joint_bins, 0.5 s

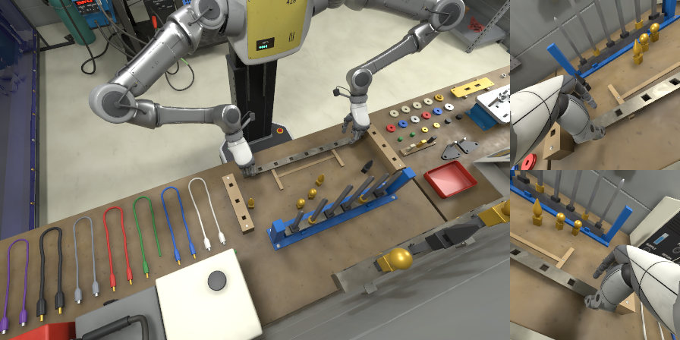R joints 55 73 -111 141 -5 -67 120, 429 -229 861, 0 12 -99, 100 -4 0, 25, tips 14 22 135, 16 80 136, 7 47 80, -11 44 71. L joints 56 70 -109 139 -3 -64 116, 446 206 860, 0 -12 -99, -100 3 0, 26, tips 14 -22 134, 16 -80 135, 7 -47 80, -11 -44 71. Torso joints 763. Base. Camera 879 -390 1727, -44 18 -88, 38 92 0

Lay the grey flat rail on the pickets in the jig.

124 125 128 124 125 128 129 61 128 128 128 128 128 128 128 128 128 128 128 128 124 125 128 124 125 128 129 62 128 128 128 128 128 128 128 128 128 128 128 128 128 128 128 128
